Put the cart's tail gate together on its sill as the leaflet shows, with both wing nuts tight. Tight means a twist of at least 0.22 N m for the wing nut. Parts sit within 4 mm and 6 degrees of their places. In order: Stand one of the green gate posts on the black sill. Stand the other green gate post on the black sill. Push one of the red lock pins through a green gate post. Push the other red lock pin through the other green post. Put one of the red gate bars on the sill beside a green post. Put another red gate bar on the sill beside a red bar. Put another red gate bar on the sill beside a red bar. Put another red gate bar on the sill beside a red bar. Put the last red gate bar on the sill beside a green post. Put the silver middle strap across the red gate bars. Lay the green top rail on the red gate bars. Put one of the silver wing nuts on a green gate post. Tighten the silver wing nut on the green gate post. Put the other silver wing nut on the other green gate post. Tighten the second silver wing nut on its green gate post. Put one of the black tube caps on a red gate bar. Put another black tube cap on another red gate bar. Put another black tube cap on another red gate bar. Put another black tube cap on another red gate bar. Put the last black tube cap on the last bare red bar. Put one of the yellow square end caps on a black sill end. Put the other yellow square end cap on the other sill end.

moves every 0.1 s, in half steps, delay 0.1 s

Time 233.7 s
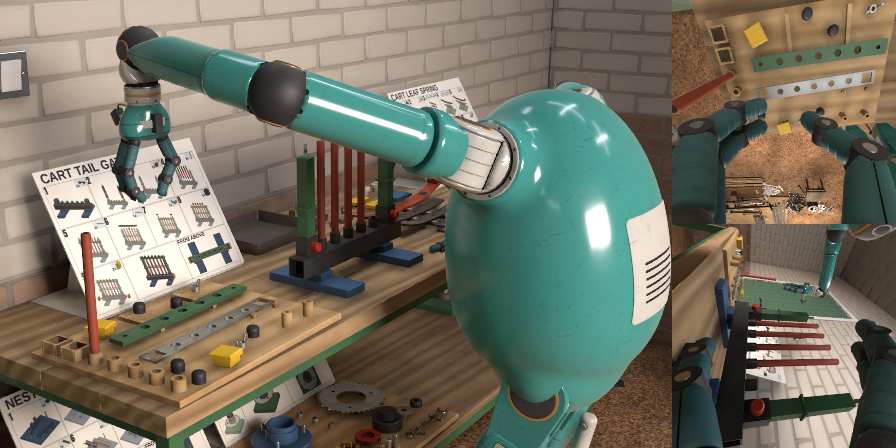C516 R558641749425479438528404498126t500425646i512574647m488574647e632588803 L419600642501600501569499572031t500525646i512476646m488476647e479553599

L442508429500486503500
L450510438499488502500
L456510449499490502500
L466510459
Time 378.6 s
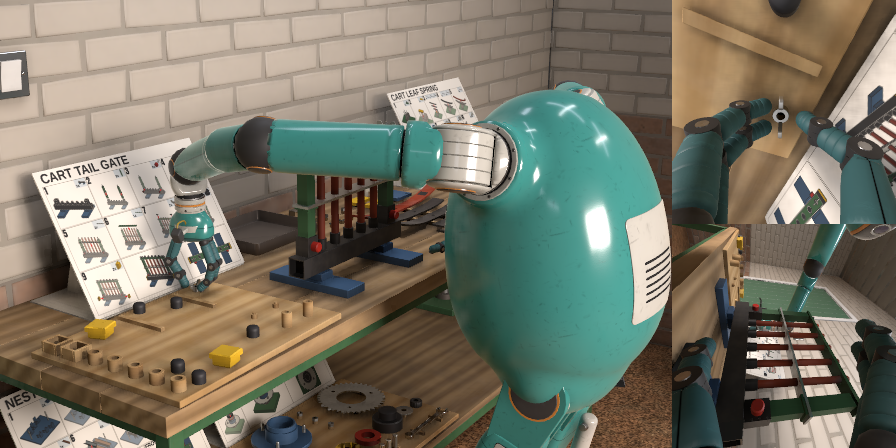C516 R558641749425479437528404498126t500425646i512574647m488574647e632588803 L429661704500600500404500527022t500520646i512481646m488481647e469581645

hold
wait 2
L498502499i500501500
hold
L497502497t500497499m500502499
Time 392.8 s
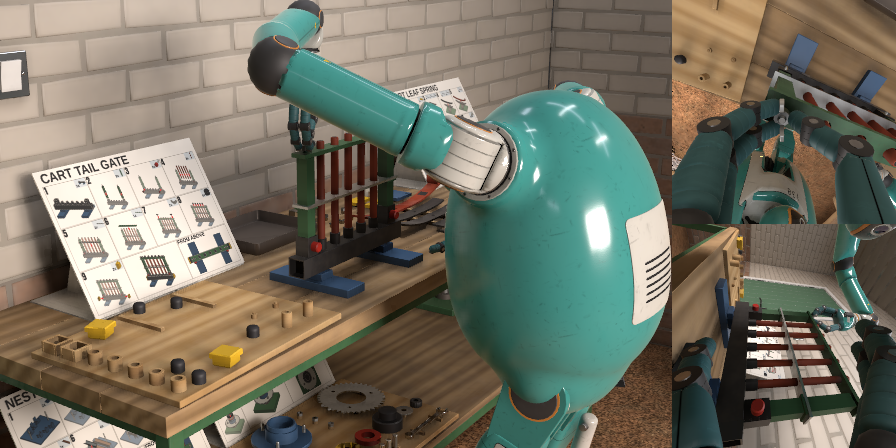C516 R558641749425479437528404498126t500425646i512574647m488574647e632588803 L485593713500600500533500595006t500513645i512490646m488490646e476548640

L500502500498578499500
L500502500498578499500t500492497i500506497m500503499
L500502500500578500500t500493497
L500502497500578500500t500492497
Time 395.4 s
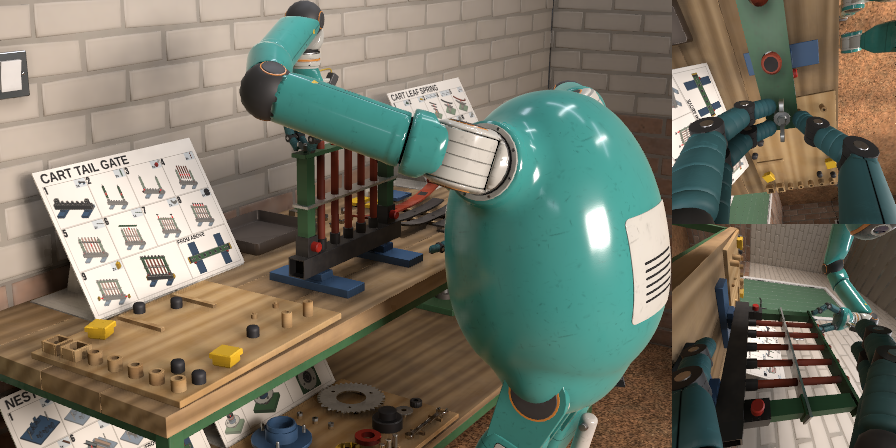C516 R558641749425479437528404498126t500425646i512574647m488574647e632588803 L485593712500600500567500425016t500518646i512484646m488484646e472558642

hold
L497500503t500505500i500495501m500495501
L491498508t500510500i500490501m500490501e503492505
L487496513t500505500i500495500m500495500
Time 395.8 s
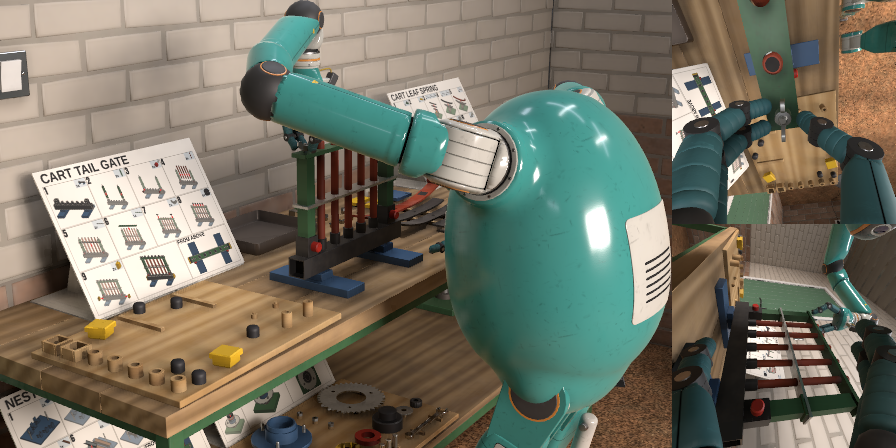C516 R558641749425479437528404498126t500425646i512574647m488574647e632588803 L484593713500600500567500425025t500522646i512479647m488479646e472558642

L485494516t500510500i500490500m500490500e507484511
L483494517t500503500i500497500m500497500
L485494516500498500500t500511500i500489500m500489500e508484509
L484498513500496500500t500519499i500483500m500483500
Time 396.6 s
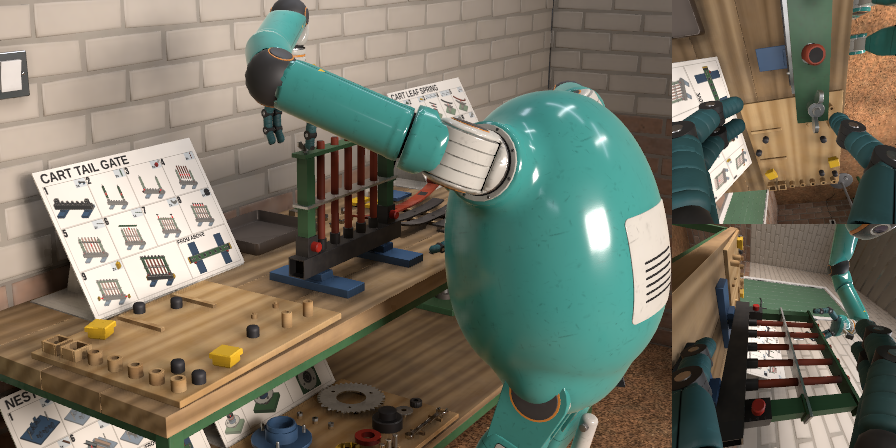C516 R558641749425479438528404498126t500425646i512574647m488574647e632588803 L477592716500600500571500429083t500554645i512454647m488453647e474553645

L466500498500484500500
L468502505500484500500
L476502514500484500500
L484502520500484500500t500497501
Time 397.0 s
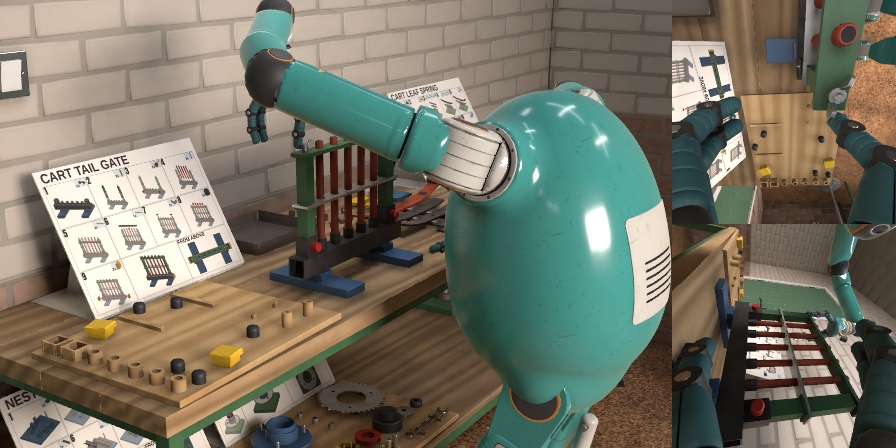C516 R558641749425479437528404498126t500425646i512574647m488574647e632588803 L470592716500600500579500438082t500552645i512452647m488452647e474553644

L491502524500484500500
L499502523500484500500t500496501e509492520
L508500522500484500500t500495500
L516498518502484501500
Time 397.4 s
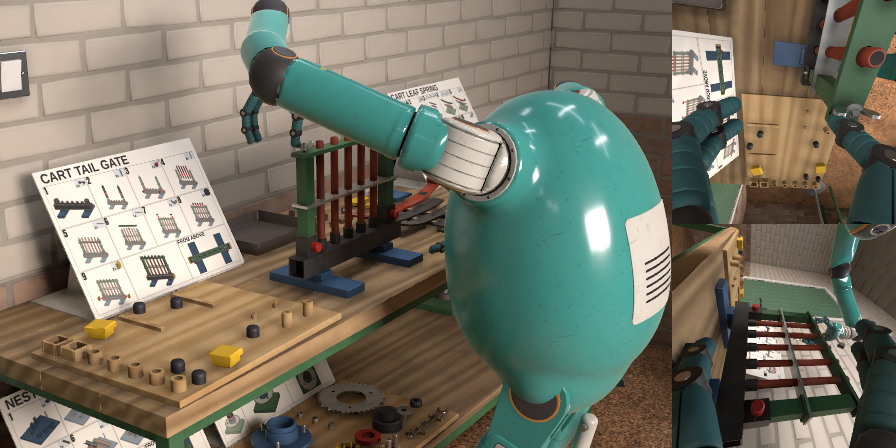C516 R558641749425479437528404498126t500425646i512574647m488574647e632588803 L469592721500600499585499448080t500550646i512452647m488452647e475553649

L521502512502484501500
L526502503500482500500
L526502493500482500500t500501500
L523502485500484500500t500502500
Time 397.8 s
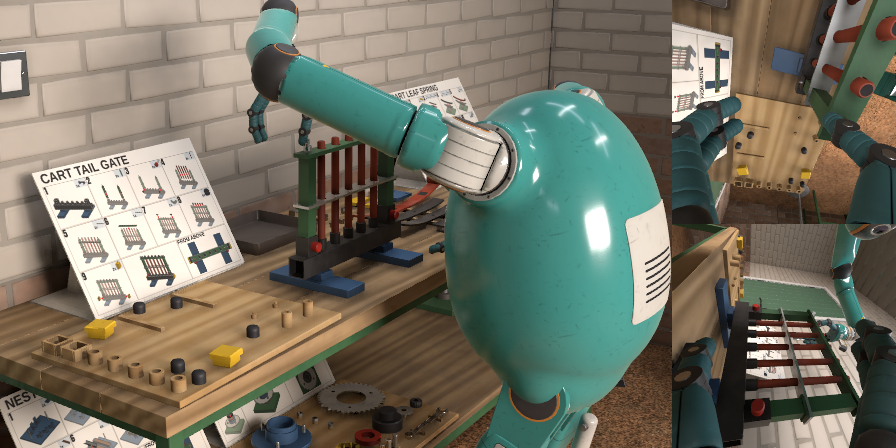C516 R558641749425479437528404498126t500425646i512574647m488574647e632588803 L473592723500600500591500459076t500545646i512452647m488452647e476552650

L519500480500484500500t500503500
L517500473500484500500t500504500
L512500466500484500500t500505500
L505500463498484499500t500506500
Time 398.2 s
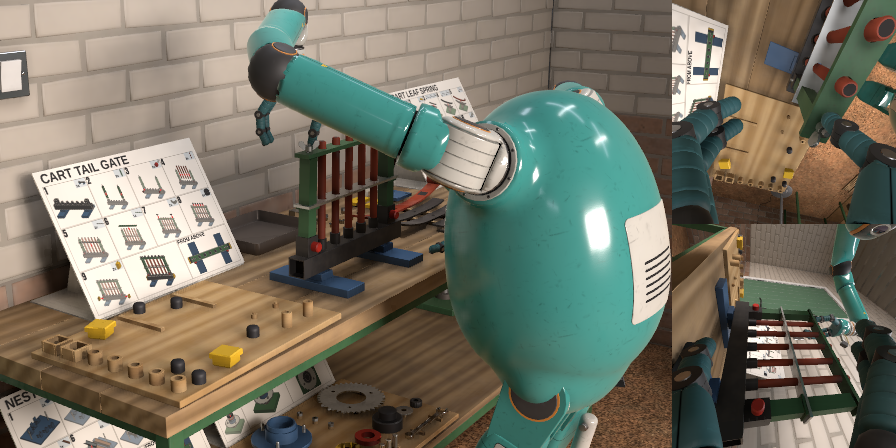C516 R558641749425479437528404499126t500425646i512574647m488574647e632588803 L477592718500600500596500471075t500545646i512452647m488452647e476551646

L495500462498484499500t500506499
L485500465500484500500t500505499
L476500470500484500500
L471500476498486499500
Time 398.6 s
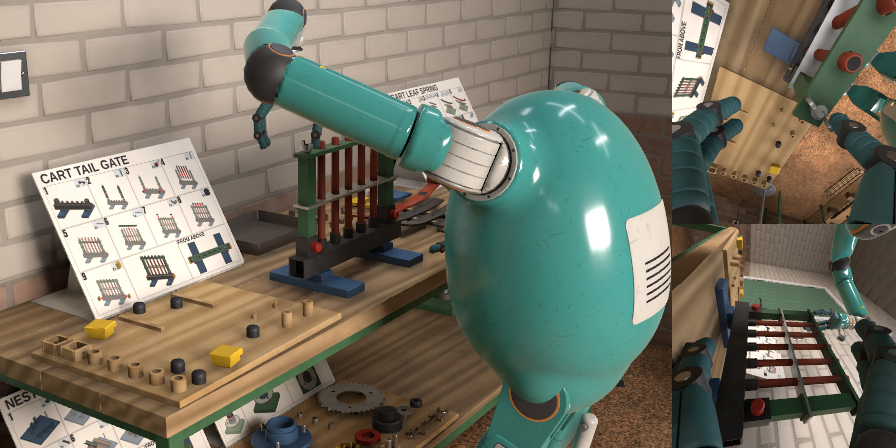C516 R558641749425479437528404498126t500425646i512574647m488574647e632588803 L476592711500600500599500483083t500553645i512452647m488452647e474551639

L469500485498486499500t500498501
L467500493500484500500t500496501
L471500504500484500500t500495501
L476500511499484502500t500494500
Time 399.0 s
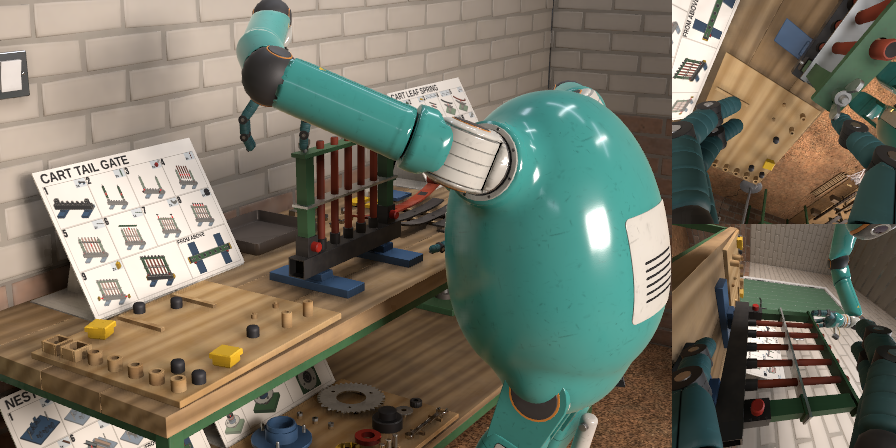C516 R558641749425479437528404498126t500425646i512574647m488574647e632588803 L469592708501600500600499495085t500554645i512452647m488452647e474551636

L482500516499484502500t500493500
L490500522502484501500
L499500523502484501500t500494500
L509500520500484500500
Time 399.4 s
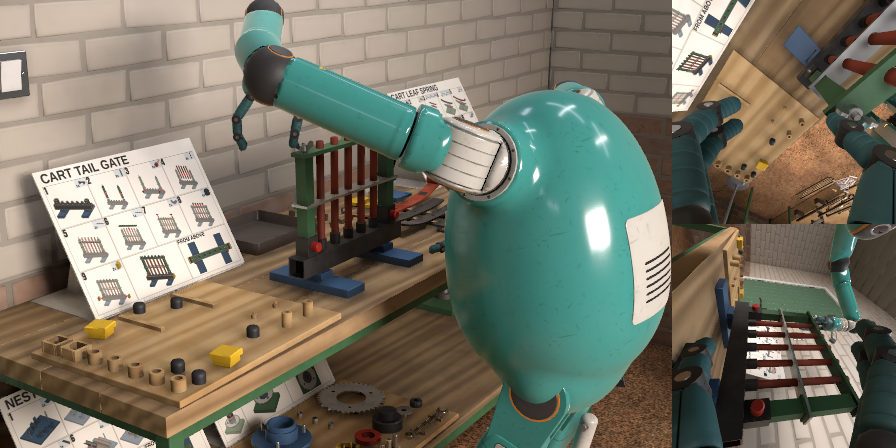C516 R558641749425479437528404498126t500425646i512574647m488574647e632588803 L466592712500600500600500507079t500548645i512452647m488452647e474551639

L519500518500482500500
L527500514500482500500t500501501
L531500507500484500500t500503501
L533500498500484500500t500504501e505488494
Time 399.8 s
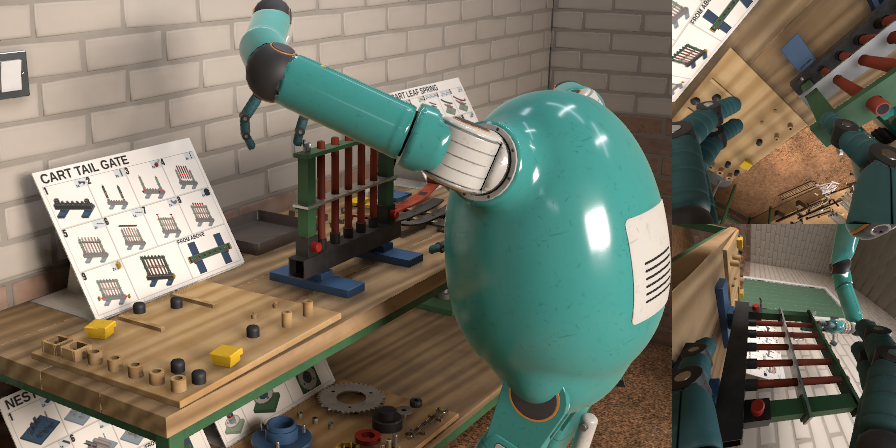C516 R558641749425479437528404498126t500425646i512574647m488574647e632588803 L471592715500600500598500520074t500544646i512452647m488452647e475551642

L530500488500484500500t500505500
L528498481500484500500t500506500
L518500481500488500500t500506499
L511500486500492500500t500506499
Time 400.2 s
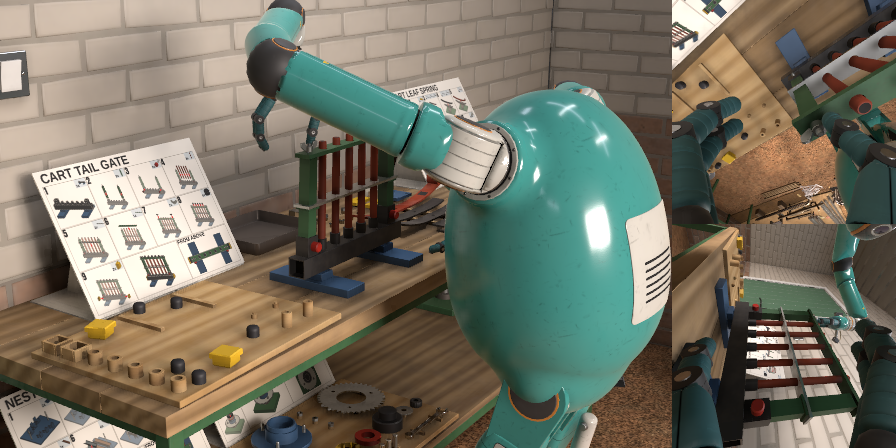C516 R558641749425479437528404499126t500425646i512574647m488574647e632588803 L476592712500600500595500531077t500546646i512452647m488452647e476548640

L505500491t500506499
hold
hold
hold
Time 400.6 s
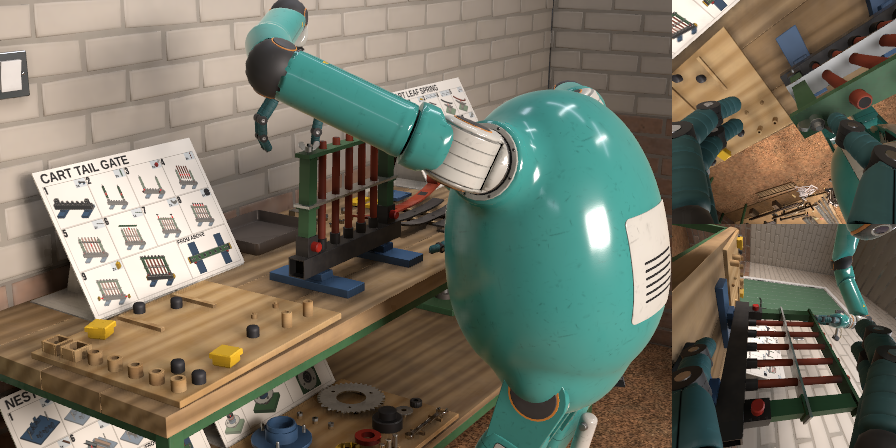C516 R558641749425479437528404498126t500425646i512574647m488574647e632588803 L477592711500600500594500534081t500551645i512452647m488452647e475548638

Lt500501500
L504500495500498500500
L506498489500496500500t500501500
L506498479500492500500t500499500
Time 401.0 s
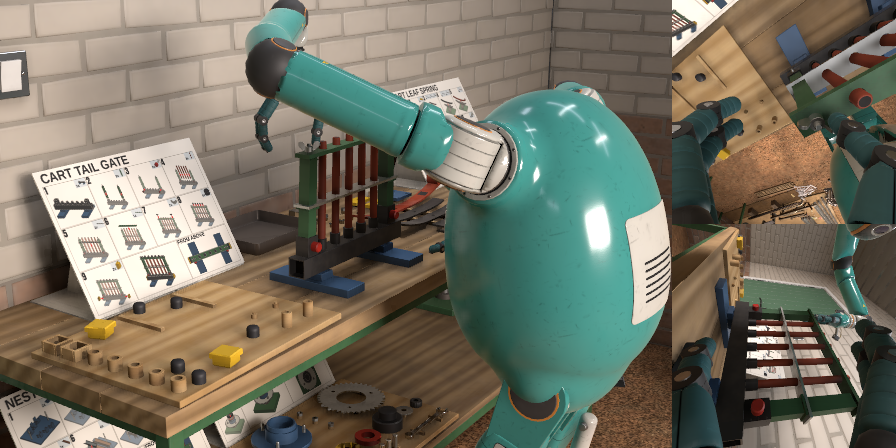C516 R558641749425479437528404498126t500425646i512574647m488574647e632588803 L478592711500600500594500535082t500551645i512452647m488452647e475548638

L502498468500486500500t500499500
L496498463500484500500
L489500466500482500500t500498500
L481502472500482500500
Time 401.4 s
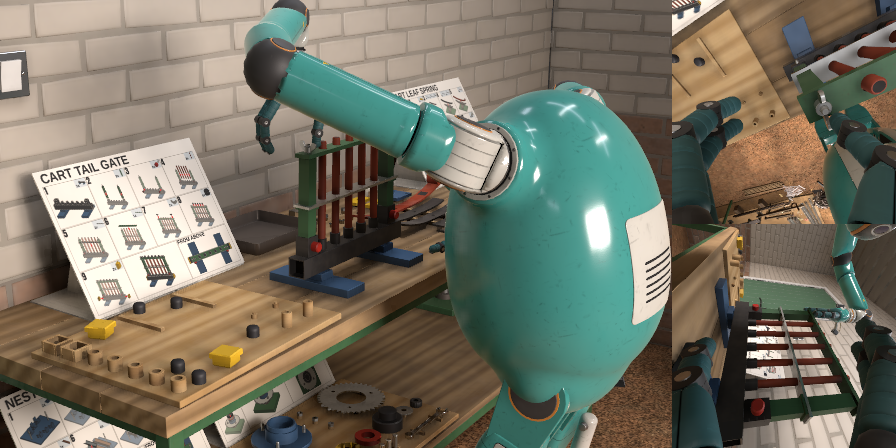C516 R558641749425479437528404498126t500425646i512574647m488574647e632588803 L478592704500600500589500545083t500553645i512452647m488452647e475548632

L476502478500482500500t500495501
L473502486498484499500
L474502494498484499500t500494501
L476500504500482500500
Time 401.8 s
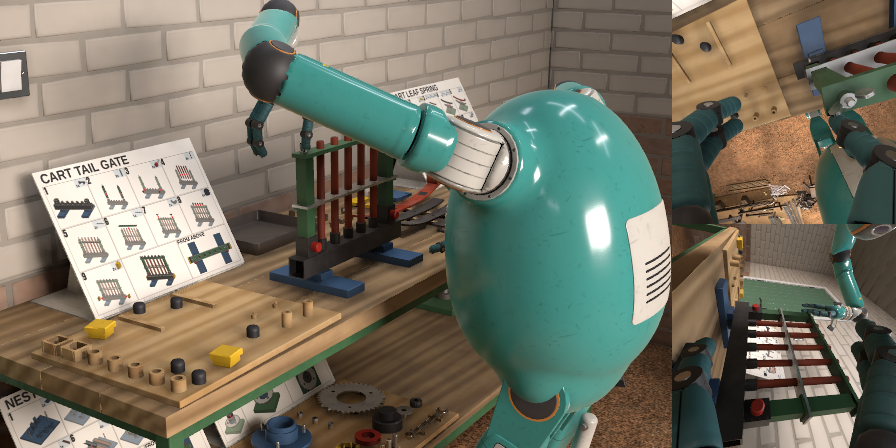C516 R558641749425479437528404498126t500425646i512574647m488574647e632588803 L473592700500600500583500556082t500551646i512452647m488452647e475548627

L479500514502482501500t500495500
L486500520500482500500
L495502525500482500500
L505500525500482500500
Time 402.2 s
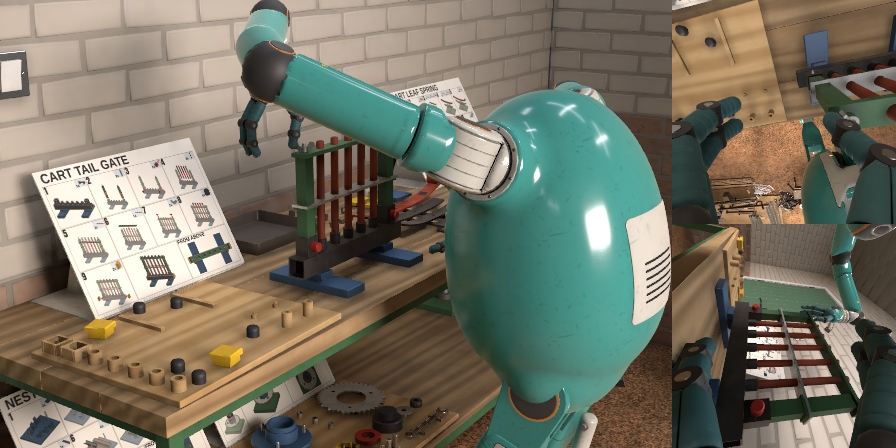C516 R558641749425479437528404498126t500425646i512574647m488574647e632588803 L470592703501600500575500567076t500546646i512452647m488452647e475549630

L514500524500482500500t500502500
L523500519500482500500t500503500e507486513
L530498514502482501500t500505500
L535496505500482503500t500505499
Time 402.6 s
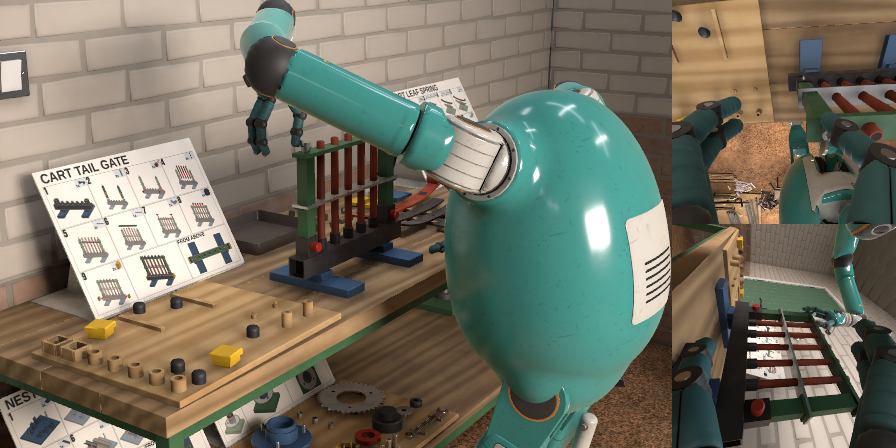C516 R558641749425479437528404498126t500425646i512574647m488574647e632588803 L473592707500600500565500576075t500544646i512452647m488452647e475547634

L535498498500482500500t500506499
L534500489498482499500t500506499
L532500482500482500500t500506500
L528500479500484500500
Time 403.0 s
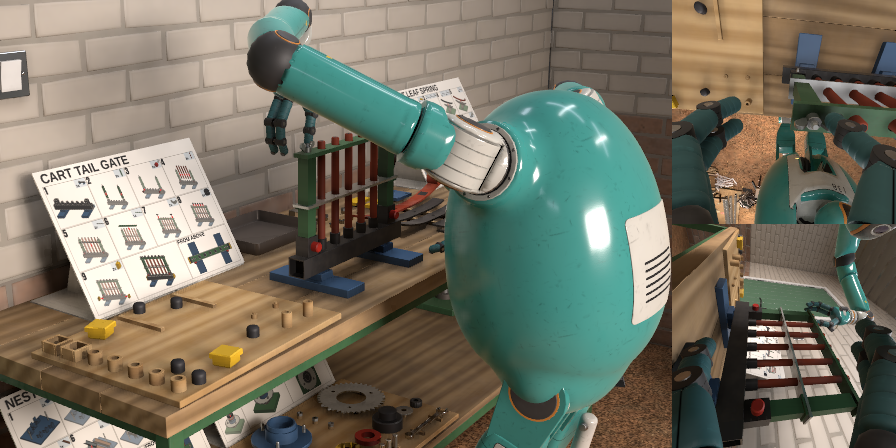C516 R558641749425479437528404498126t500425646i512574647m488574647e632588803 L480592707500600500553501585079t500549645i512452647m488452647e476545633

L520500472501484498500
L511502468500484500500
L502502466498484499500t500498500
L496502471498484499500t500496500
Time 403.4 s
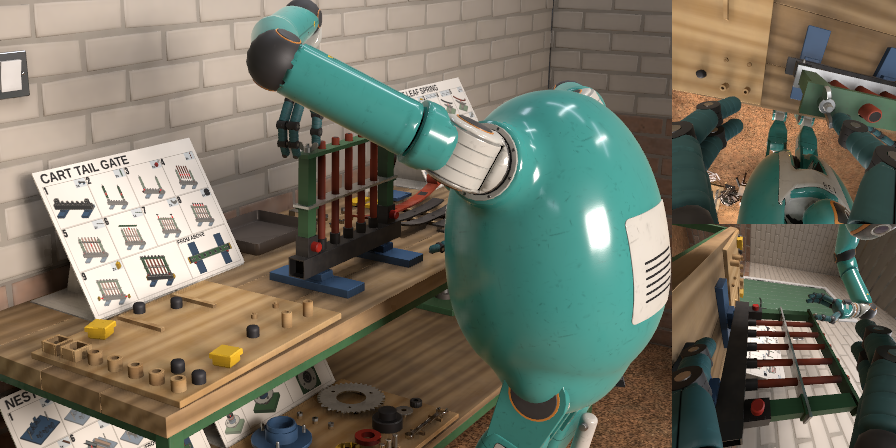C516 R558641749425479437528404498126t500425646i512574647m488574647e632588803 L484592701499600500542500591085t500555645i512452647m488452647e477544628

L492502478498488499500t500494501
L493502487500494500500t500493501
Lt500492501
Lt500492500
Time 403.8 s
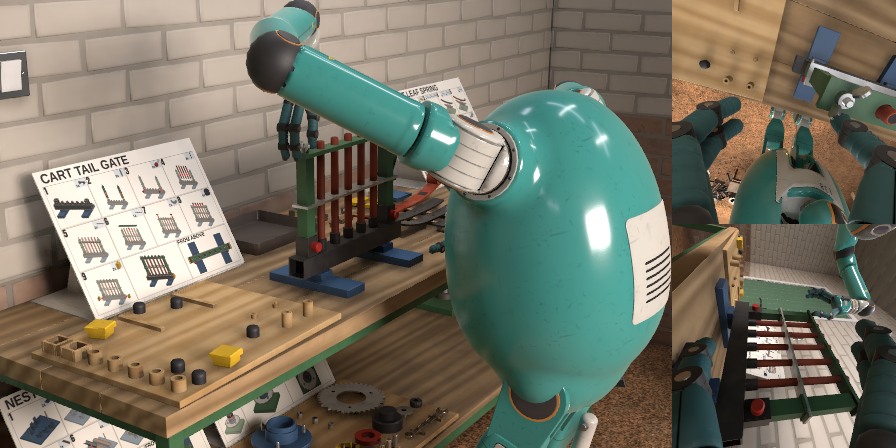C516 R558641749425479437528404498126t500425646i512574647m488574647e632588803 L483592697500600500535500594083t500553645i512452647m488452647e477544623

Lt500493500
Lt500494500
hold
hold
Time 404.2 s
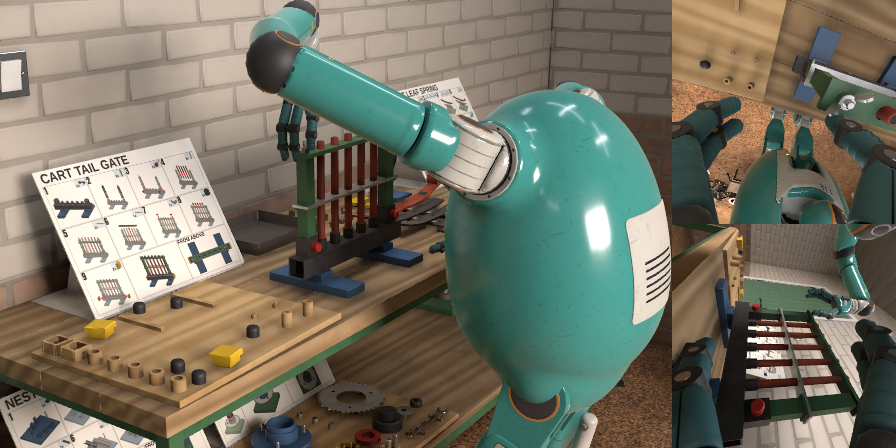C516 R558641749425479437528404498126t500425646i512574647m488574647e632588803 L483592697500600500535500594079t500548646i512452647m488452647e477544623

hold
hold
L497500495500494500500t500498500
L495500491500486500500
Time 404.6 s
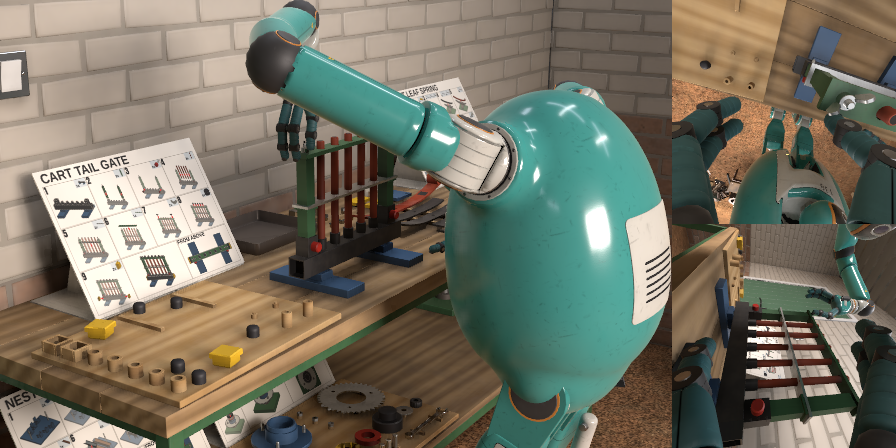C516 R558641749425479437528404498126t500425646i512574647m488574647e632588803 L483592697500600500535500594078t500547646i512452647m488452647e477544623

L489500488500480500500t500499500
L485500493500476500500
L482500500500474500500
L482500509500474500500
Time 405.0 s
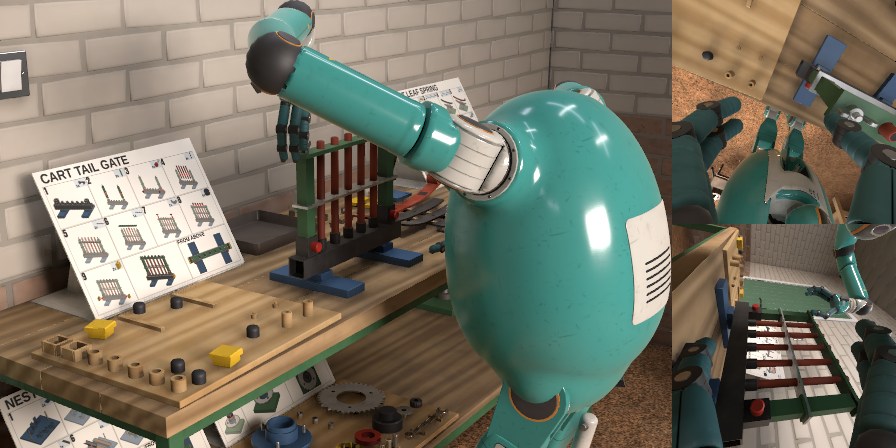C516 R558641749425479437528404498126t500425646i512574647m488574647e632588803 L481592695500600500520500598078t500547646i512452647m488452647e477544621

L488500518500474500500t500501500
L493500525500476500500
L502502530500476500500t500503500
L509502530500474500500t500504500e506488528
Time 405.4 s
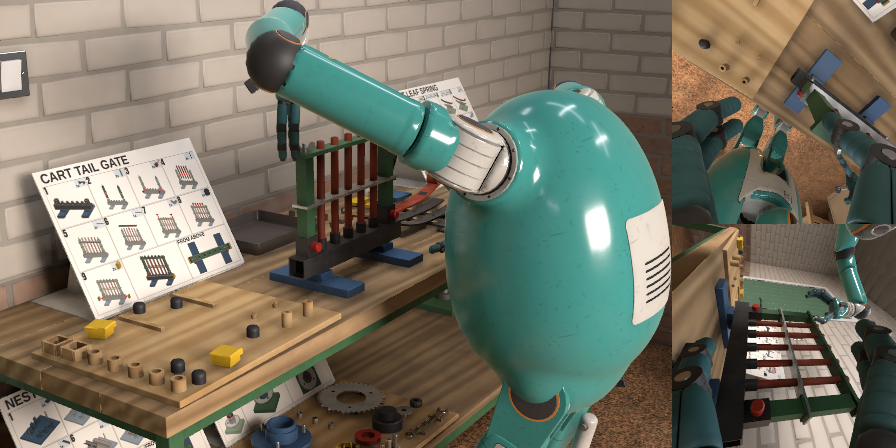C516 R558641749425479437528404498126t500425646i512574647m488574647e632588803 L478592699500600500501500600076t500545646i512452647m488452647e477544624

L517500530500474500500t500505500
L524498527500474500500
L529500521500476500500t500505500
L534498515500476500500t500504499
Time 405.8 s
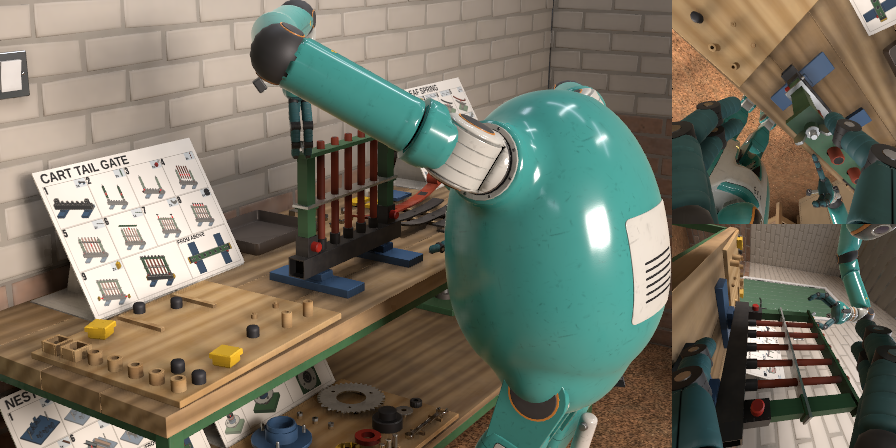C516 R558641749425479437528404498126t500425646i512574647m488574647e632588803 L482592705500600500482500598079t500548646i512452647m488452647e478542630

L539498509500476500500t500504499
L540500502500476500500
L539500493500476500500t500501500
L537500486500476500500t500499500
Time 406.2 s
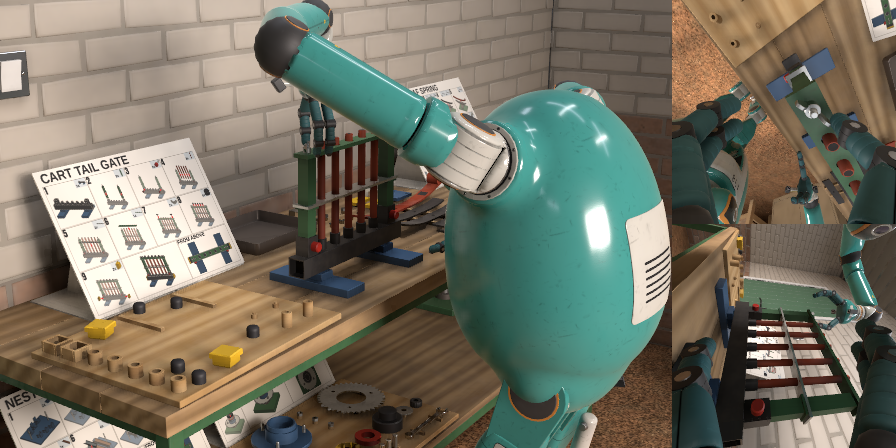C516 R558641749425479437528404498126t500425646i512574647m488574647e632588803 L490592706500600500463500593084t500553645i512452647m488452647e479539633

L529502480500476500500t500496501
L520502478500476500500t500494501
L514502480498482499500t500490501
L508500484498486499500t500485501
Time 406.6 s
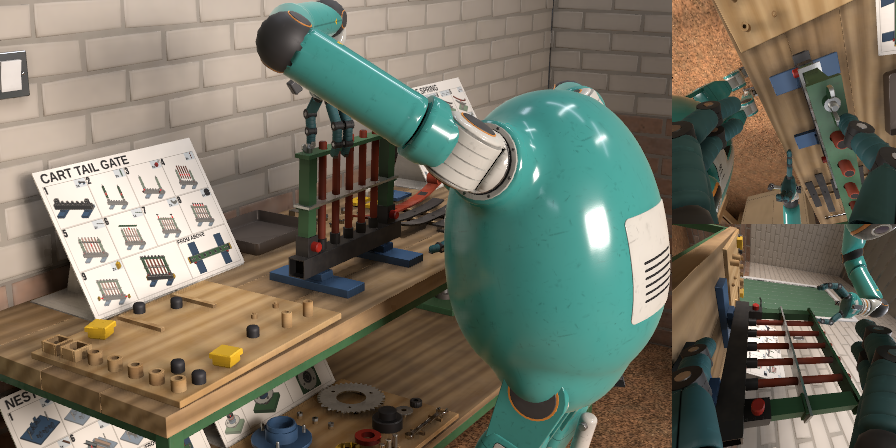C516 R557641749425479438528404499126t500425646i512574647m488574647e632588803 L495592703499600501447499585092t500561644i512452647m488452647e481537630

L509496489498490499500t500481502
L512492494498490499500t500478502
L515484497498490499500t500476501
L517474498500488500500t500484502i500502500m500502500
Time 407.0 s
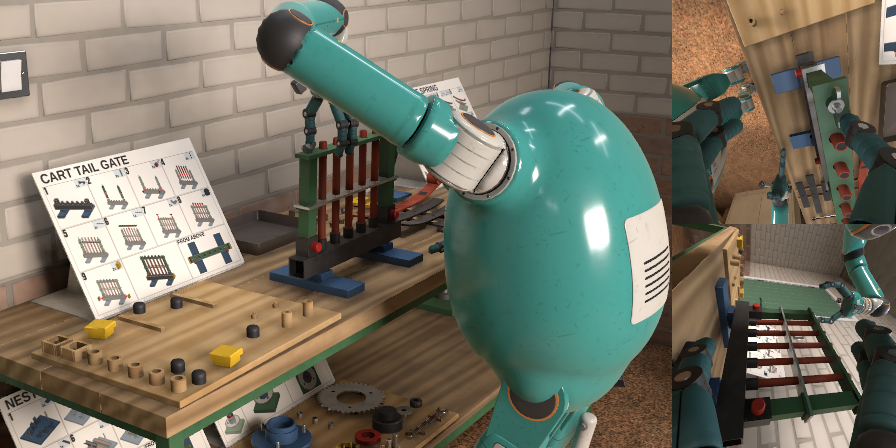C516 R557641749425479438528404499126t500425646i512574647m488574647e632588803 L496592703500600500439500579092t500561645i512452647m488452647e481536630

L516472500500484500500t500486501e515478504
L506480505500482500500t500494500i500505500m500505500
L497488507500488500500t500497500i500505500m500506500
L496494505t500502500i500500499m500501500
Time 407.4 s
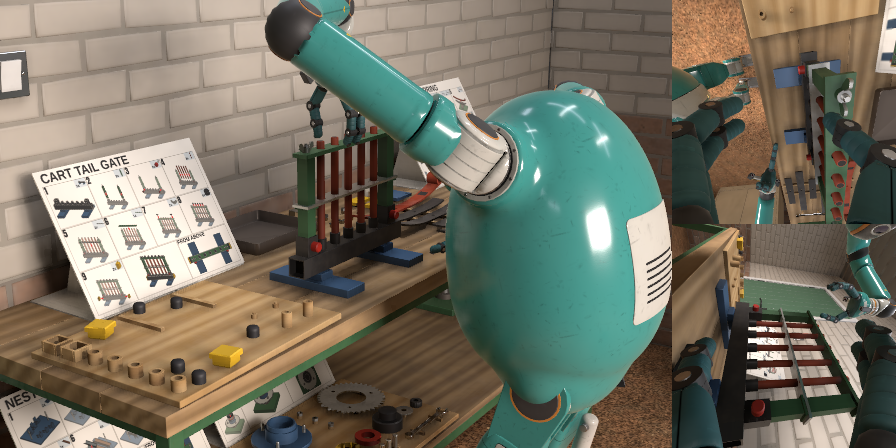C516 R558641749425479437528404498126t500425646i512574647m488574647e632588803 L499587704500600500430500572073t500546646i512455647m488455647e484533631

Lt500501500i500501500m500501500
Li500498500m500497500
L501500498500498500500t500503500i500496500m500495500
L502504494500492500500
